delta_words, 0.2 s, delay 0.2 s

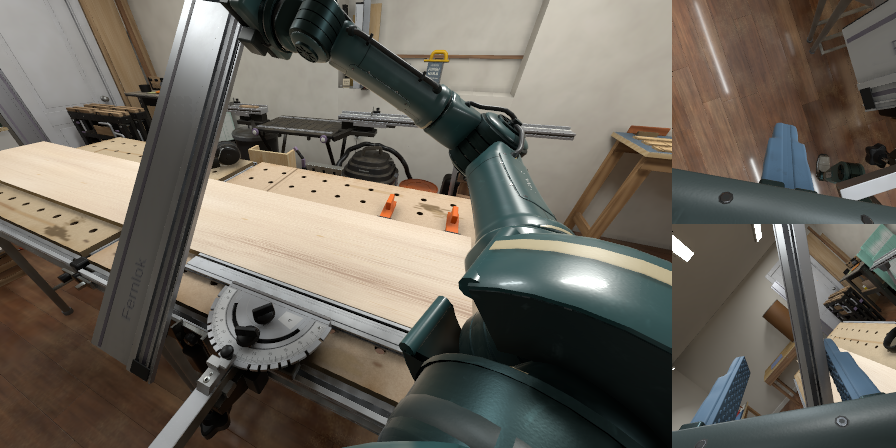R -186 -49 556, -78 -13 62, 44 59 68, 70. L -433 267 54, -23 95 21, 81 7 58, 0. Base. Head -45 35. Camera 432, 0 58 82, 100 0 0

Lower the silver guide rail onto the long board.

R right 32 down 63 away 72 tipnear 9 cw 6 tipleft 5 open 13 L near 1 B500500500
